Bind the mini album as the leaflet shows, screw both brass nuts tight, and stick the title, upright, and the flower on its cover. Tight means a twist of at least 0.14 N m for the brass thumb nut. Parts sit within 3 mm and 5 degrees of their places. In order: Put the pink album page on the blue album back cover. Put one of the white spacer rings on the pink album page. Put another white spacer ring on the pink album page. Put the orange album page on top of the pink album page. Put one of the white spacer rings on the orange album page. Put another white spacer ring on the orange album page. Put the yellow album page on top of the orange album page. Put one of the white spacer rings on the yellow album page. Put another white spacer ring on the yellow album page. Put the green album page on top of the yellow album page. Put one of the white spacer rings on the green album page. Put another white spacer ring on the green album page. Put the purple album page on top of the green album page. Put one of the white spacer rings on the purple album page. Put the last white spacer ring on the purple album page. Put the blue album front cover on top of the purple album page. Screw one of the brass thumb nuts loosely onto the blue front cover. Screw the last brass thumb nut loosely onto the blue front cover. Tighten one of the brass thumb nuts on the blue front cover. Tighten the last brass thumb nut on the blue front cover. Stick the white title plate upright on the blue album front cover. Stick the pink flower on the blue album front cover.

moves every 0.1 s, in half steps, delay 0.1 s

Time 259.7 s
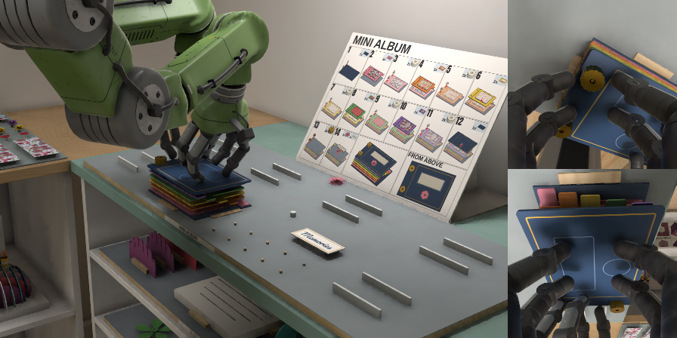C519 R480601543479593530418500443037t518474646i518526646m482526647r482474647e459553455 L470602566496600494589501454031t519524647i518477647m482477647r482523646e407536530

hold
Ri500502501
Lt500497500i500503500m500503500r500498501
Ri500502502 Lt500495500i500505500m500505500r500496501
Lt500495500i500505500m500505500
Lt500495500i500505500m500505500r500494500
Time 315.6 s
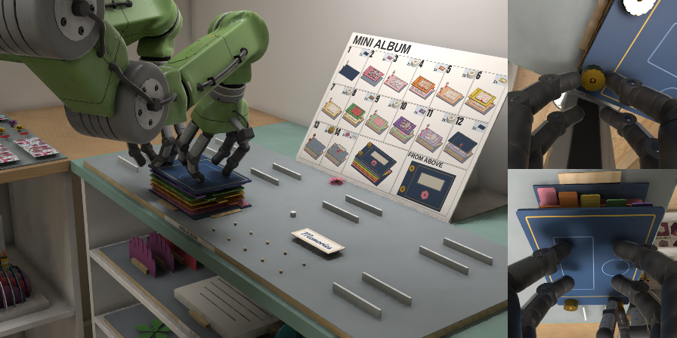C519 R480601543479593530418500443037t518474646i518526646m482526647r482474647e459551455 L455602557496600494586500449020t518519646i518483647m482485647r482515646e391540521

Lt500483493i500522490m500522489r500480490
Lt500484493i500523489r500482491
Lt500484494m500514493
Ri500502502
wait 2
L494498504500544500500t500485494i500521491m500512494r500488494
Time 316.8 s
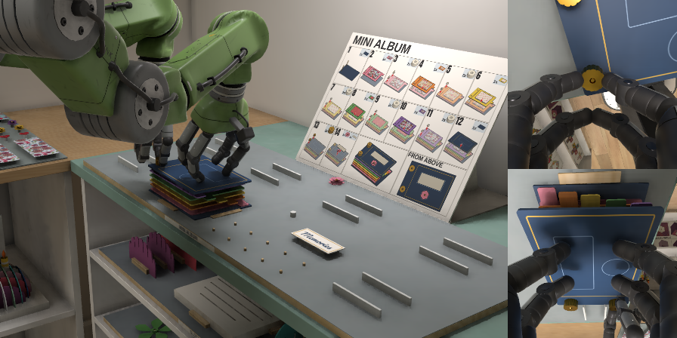C519 R480601542479593530418500443036t518474646i518526647m482526647r482474647e459551455 L453602559493600498523500403015t518515646i518484646m482495643r482506643e392543521

L502498514500610500500
Ri500503500 L504500514500610500500t500489495i500517493m500508496r500492496
L508500512500610500500t500489496i500516494r500493497
L510500510500610500500t500490496m500507497
Ri500502501 L512500508500610500500
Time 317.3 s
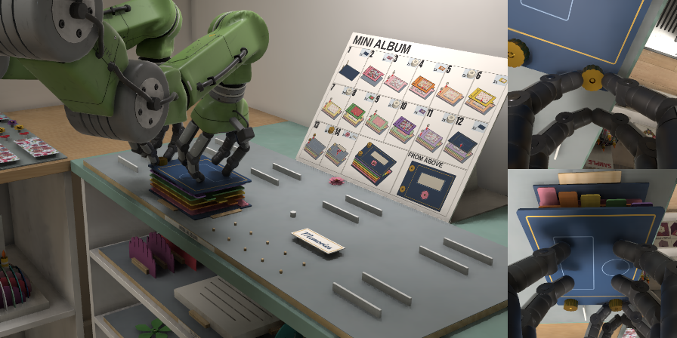C519 R480601543479593530418500443037t518474646i518526646m482526647r482474647e459551455 L454602564495600505430500428015t518515646i518484646m482495643r482506643e392549521

L514498506500608500500i500515494r500494497
L514498502500608500500m500506497
L516500498500610500500t500491496
L516500496500610500500
L514498492500610500500
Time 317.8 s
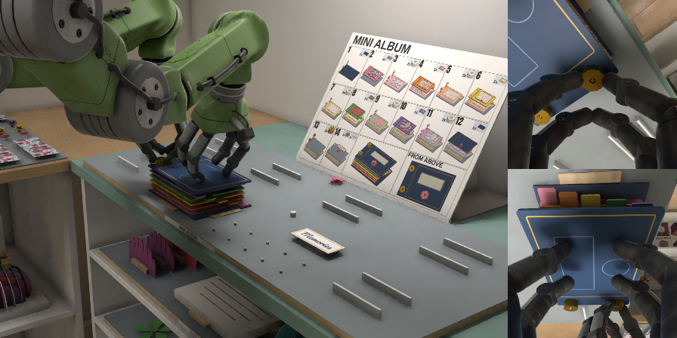C519 R480601543479593530418500443037t518474646i518526646m482526647r482474647e459551455 L458602565502600507402500520016t518516646i518484646m482494643r482506643e392553522

L512498490500610500500t500489496i500516494m500507497r500493497
L510500488500610500500t500488495i500517493m500509496r500492496
L508500486500608500500r500491496
L506498484500608500500
L502498482500610500500r500492496
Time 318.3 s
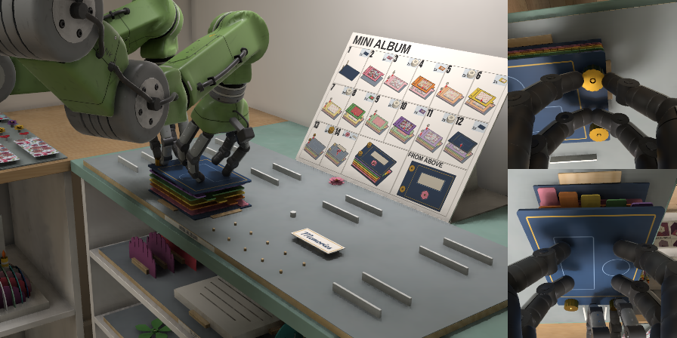C519 R480601543479593530418500443037t518474646i518526646m482526647r482474647e459551455 L462602562507600502464500593015t518516646i518484646m482495643r482506643e393556522

L498500482500610500500
Ri500501502 L496500484500610500500
L492498484500610500500
L490498486500608500500
L488500488500608500500
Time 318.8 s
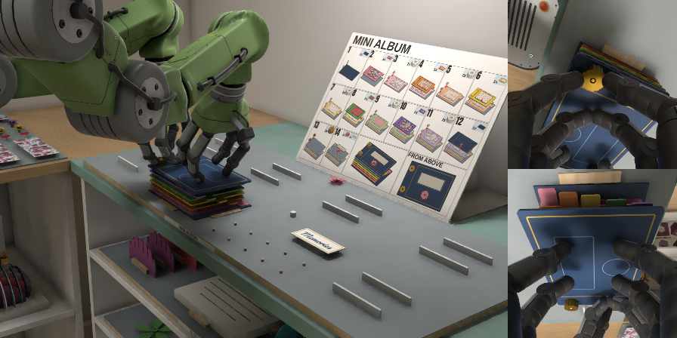C519 R480601542479593530418500443037t518474646i518526647m482526647r482474647e459551455 L461602558506600496559500581015t518516646i518485646m482495643r482506643e393558522

L486500492500608500500
L486498494500602500500
L490498498500564500500
Ri500502500 L496500500500524500500
hold
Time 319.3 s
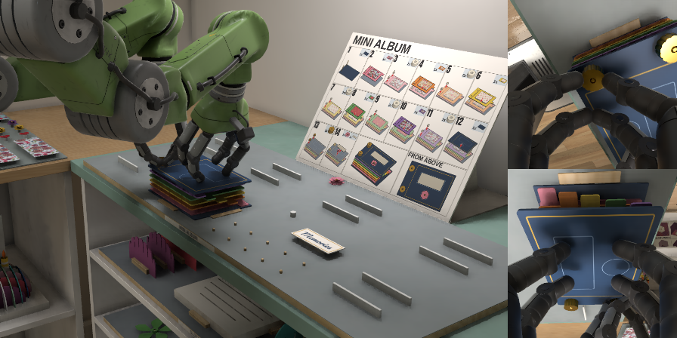C519 R480601542479593530418500443036t518474646i518526647m482526647r482474647e459551455 L458602556501600493599500516015t518515646i518484646m482495643r482506643e394559522

hold
Lt500491497i500513495m500506497r500494497
Lt500497499i500504499m500502499r500498499
Lt500501500i500499500m500499500r500501500
Lt500501500i500499500m500499500r500501500
Lt500502500i500498500m500498500r500502500
Lt500502500i500498500m500498500r500502500
Lt500506500i500494500m500492501r500508501
Lm500487502r500512502
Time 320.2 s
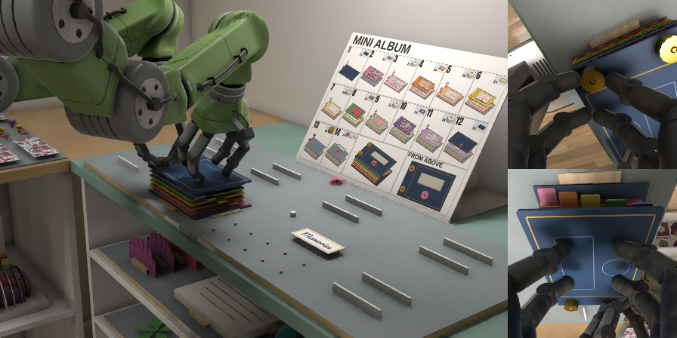C519 R480601543479593530418500443037t518474646i518526646m482526647r482474647e459551455 L458602556501600493599500515021t518519646i518481646m482492644r482509643e394559522

Li500496500m500487502r500512502
Ri500502501 Lm500491502r500509502
Lm500495501
Lm500497501
hold
hold
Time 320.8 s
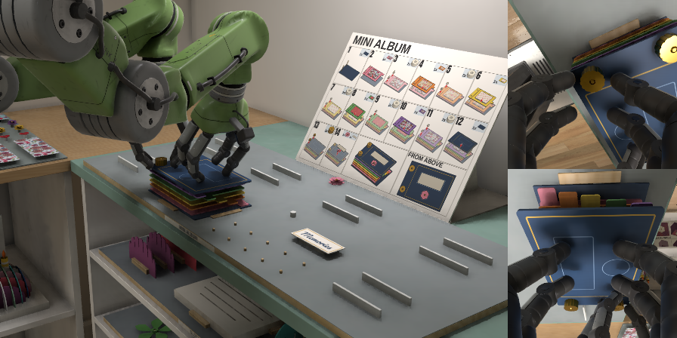C519 R480601543479593530418500443037t518474646i518526646m482526647r482474647e459551455 L458602556501600493599500515031t518523646i518477646m482477646r482523646e394559522

L504498500500456500500
L512498502500412500500
L514498506500392500500
L512498508500392500500
L508498510500392500500
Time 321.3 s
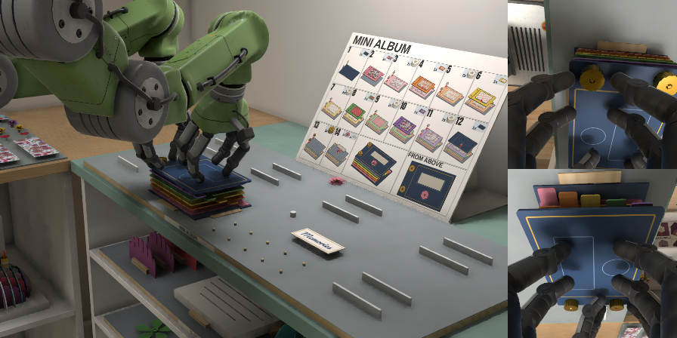C519 R480601543479593530418500443037t518474646i518526646m482526647r482474647e459551455 L461602557505600495572500569031t518523646i518477646m482477647r482523646e394558522

L506500512500392500500
L502500514500390500500
L500498516502390500500
L498498516502392500500
L494500514500392498500
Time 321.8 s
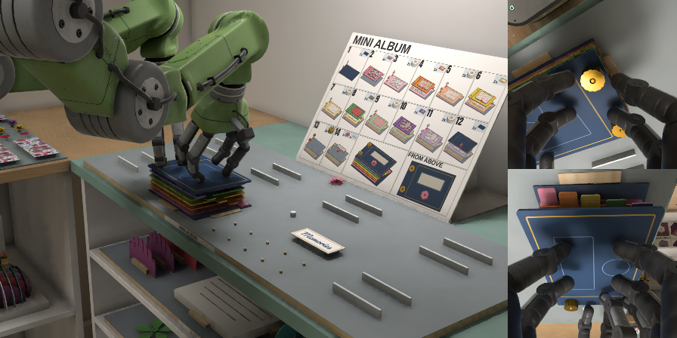C519 R480601543479593530418500443037t518474646i518526646m482526647r482474647e459551455 L462602561507600501481500598031t518523646i518477646m482477647r482523646e393555522

Ri500501502 L492500512500392498500
L488500510500390500500
L486498508500390500500
Ri500502501 L484498506500392500500
L484500502500392500500
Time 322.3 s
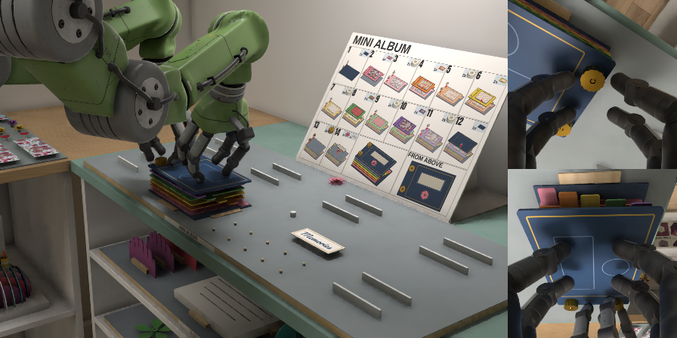C519 R480601542479593530418500443036t518474646i518526647m482526647r482474647e459551455 L459602565503600506407501537031t518523646i518477646m482477647r482523646e392551521

L484500500500390500500
L484500496500390500500
L484498494500392500500
L486498490500392502500
Ri500502500 L488500488500390502500
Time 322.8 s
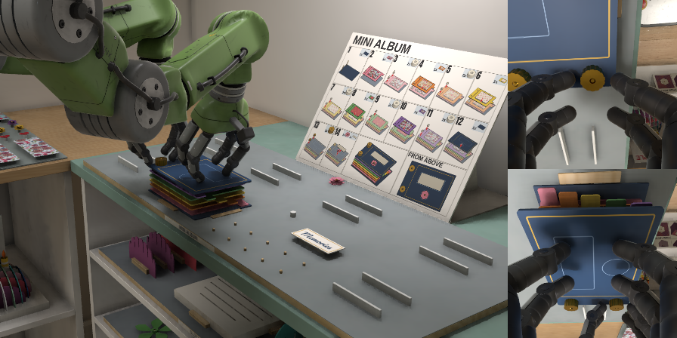C519 R480601542479593530418500443036t518474646i518526647m482526647r482474647e459551455 L455602564496600506418500442031t518523646i518477646m482477647r482523646e391546521

L490500486500390500500
L494500484500390500500
L498498484500390500500
L500498482500392500500
L502500482500392500500
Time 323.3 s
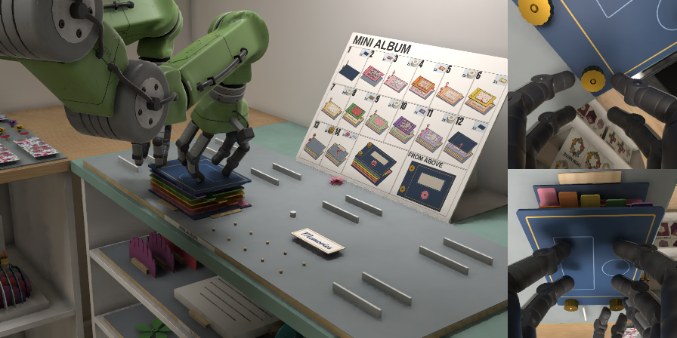C519 R480601543479593530418500443037t518474646i518526646m482526647r482474647e459551455 L453602560492600499505500400031t518523646i518477646m482477647r482523646e392539521

L504500484502392500500
L508500488502392500500
Ri500502501 L510500490500398498500
L508498494500434498500
L502498496
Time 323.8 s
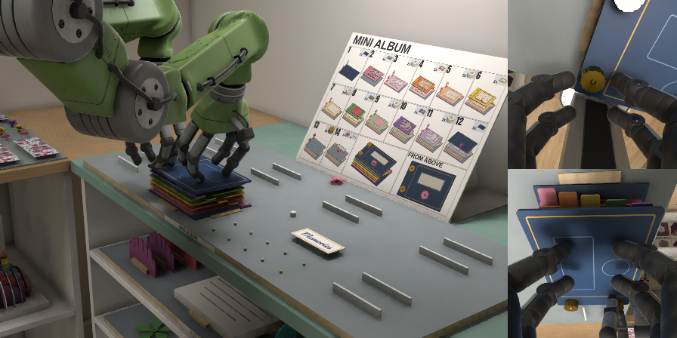C519 R480601543479593530418500443037t518474646i518526646m482526647r482474647e459551455 L455602557496600494584500445031t518523646i518477646m482477647r482523646e392534521

L500500498500496500500
Ri500502502
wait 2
Lt500498500i500503500m500503500r500498500
Lt500496500i500505500m500505500r500496500
Ri500502501 Lt500496500
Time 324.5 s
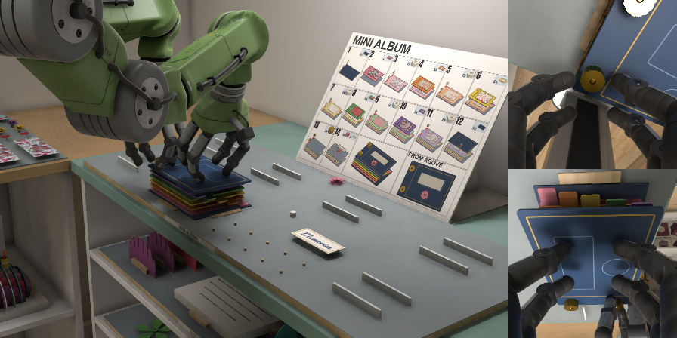C519 R480601542479593530418500443036t518474646i518526647m482526647r482474647e459551455 L455602557496600494586500449029t518522646i518478646m482478647r482522646e392533521

Lt500496500i500505500m500505500r500496500
Lt500496500i500505500m500505500r500496500
Lt500496500i500505500r500496500
Lt500496500i500501500m500503500r500496500
Ri500502500 Lt500495498i500509497m500508497r500493498
